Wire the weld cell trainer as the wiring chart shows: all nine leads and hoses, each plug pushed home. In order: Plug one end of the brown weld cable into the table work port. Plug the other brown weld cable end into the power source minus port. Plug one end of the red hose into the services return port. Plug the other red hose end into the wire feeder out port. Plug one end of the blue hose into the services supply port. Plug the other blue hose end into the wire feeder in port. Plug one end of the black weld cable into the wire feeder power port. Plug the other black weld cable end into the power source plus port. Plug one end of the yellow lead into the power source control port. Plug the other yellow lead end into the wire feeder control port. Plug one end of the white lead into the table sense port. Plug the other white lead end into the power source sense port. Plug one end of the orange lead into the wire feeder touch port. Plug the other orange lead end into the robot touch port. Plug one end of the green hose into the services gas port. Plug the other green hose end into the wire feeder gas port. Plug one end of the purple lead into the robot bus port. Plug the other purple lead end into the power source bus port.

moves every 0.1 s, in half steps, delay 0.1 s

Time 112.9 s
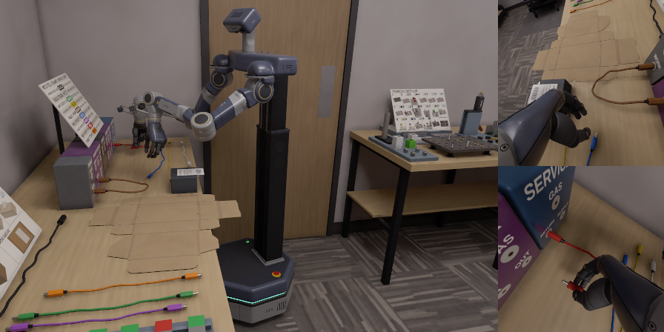C521 R347655725493590456484542589009t515534624i524558625m506559625r490542556l478542551e420624759 L391635636463592512439466572023t515473625i524435625m506434626r490460566l478461559e456597611

R497504501
R502502501500502500500
hold
hold
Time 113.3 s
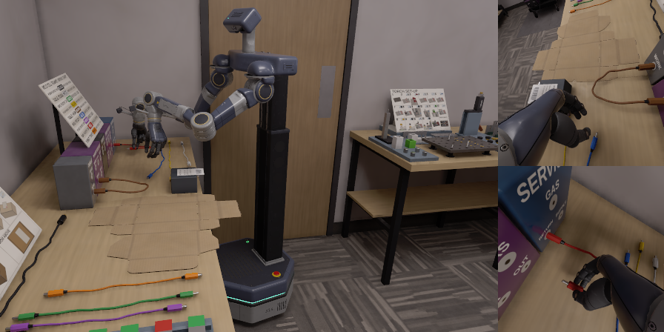C521 R346656725491589456487543589009t515534624i524558625m506559625r490542556l478542551e420624758 L391634636463592512439466572023t515473625i524435625m506434626r490460566l478461559e456597611

Rt501519493m500489495
hold
hold
R486498495501498503500
R465496491499496504500
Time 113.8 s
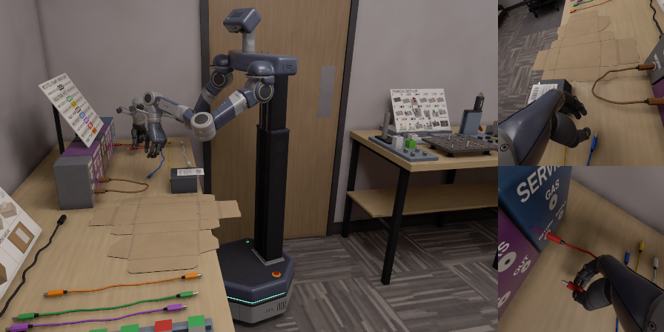C521 R346656725491589456487543589009t515534624i524557625m507559625r490542556l478542551e420624758 L391634636463592512439466572023t515473625i524435625m506434626r490460566l478461559e456597611

R448496487499494504500
R442496485498494506500
R448496487498494506500
R462494491499494504500
